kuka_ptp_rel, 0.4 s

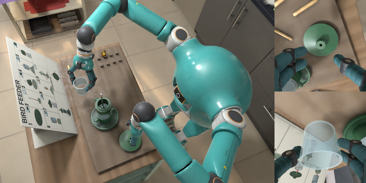R joints 122 79 -74 98 107 -71 -89, 589 -181 128, 32 35 -88, -74 68 1, 56, tips 0 -37 145, 12 36 147, -12 35 147. L joints 132 67 -75 112 -69 92 137, 452 114 123, 9 -5 -100, 48 88 0, 44, tips 0 31 146, 12 -30 147, -12 -30 147. Torso joints 381. Base. Camera 597 357 1019, -23 -41 -88, -93 37 7

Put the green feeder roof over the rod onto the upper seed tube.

R: PTP_REL {A1 12.53, A2 -7.40, A3 2.26, A4 -7.90, A5 3.83, A6 -11.45, A7 5.36}
R: GRIP(40.6)
L: PTP_REL {A1 0.04, A2 -0.08, A3 0.00, A4 -0.07, A5 0.00, A6 0.04, A7 0.01}
L: GRIP(43.4)
